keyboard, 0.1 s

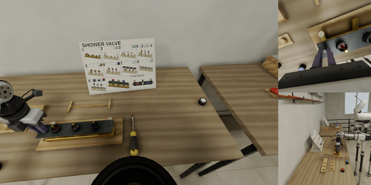R -398 459 223, -1 100 1, 100 1 -2, 16. Base. Head -6 47. Camera 558, 0 73 68, 100 0 0

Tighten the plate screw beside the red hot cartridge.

> q7
